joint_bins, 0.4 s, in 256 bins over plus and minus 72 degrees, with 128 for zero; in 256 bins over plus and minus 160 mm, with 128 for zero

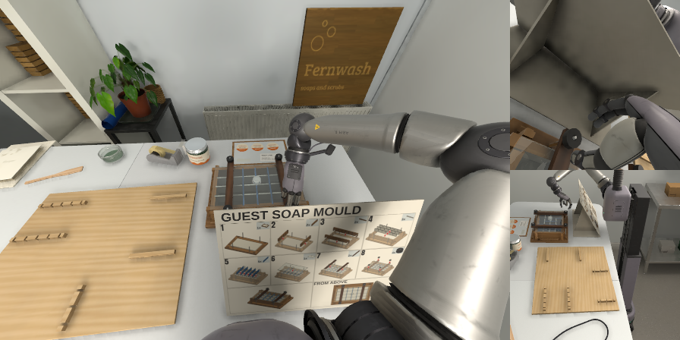R joints 135 39 38 101 154 88 53, 382 -142 135, 0 0 -100, -94 35 0, 43, tips 11 11 104, 20 67 105, 5 67 105, -9 34 51. Torso joints 841. Base. Head -6 49. Camera 129 -10 561, 66 -6 -75, -10 -100 0

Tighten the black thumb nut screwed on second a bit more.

131 122 133 111 135 145 128 140 128 128 128 128 128 128 128 128 128 128 128 129 128 128 128 128 128 128
